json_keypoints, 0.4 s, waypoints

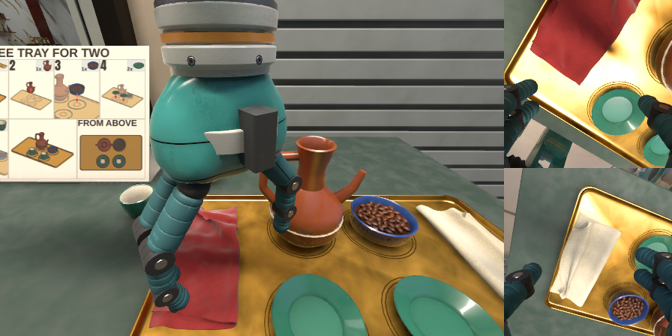R 313 -348 156, 0 0 -100, -40 92 0, 91, tips 0 -54 146, 12 53 147, -12 53 147. L 328 16 102, 1 0 -100, 58 -82 1, 97, tips 0 58 146, 12 -56 147, -12 -56 147. Base. Head 0 30. Camera 199 0 260, 87 0 -50, 0 -100 0
{"right": {"points": [312.9, -348.3, 275.5, 335.3, -398.7, 155.5, 291.5, -297.2, 155.5], "thumb": [0.0, -54.4, 145.7], "index": [11.5, 53.1, 147.0], "middle": [-11.5, 53.4, 146.7]}, "left": {"points": [327.7, 16.6, 222.5, 362.2, -31.9, 102.9, 294.6, 64.1, 102.1], "thumb": [0.0, 58.4, 145.9], "index": [11.5, -55.8, 146.6], "middle": [-11.5, -56.4, 146.9]}, "base": [0.0, 0.0, 0.000], "head": [-0.001, 0.521]}

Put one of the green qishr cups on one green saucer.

{"right": {"points": [308.0, -385.5, 282.3, 321.3, -447.0, 162.0, 294.0, -323.0, 162.6], "thumb": [0.0, -63.5, 145.8], "index": [11.5, 61.7, 147.0], "middle": [-11.5, 62.5, 146.8]}, "left": {"points": [361.3, 93.9, 227.2, 393.5, 48.6, 107.3, 329.8, 139.2, 107.1], "thumb": [0.0, 54.8, 146.1], "index": [11.5, -52.3, 146.7], "middle": [-11.5, -53.5, 147.0]}, "base": [0.1, 0.1, 0.000], "head": [0.000, 0.520]}
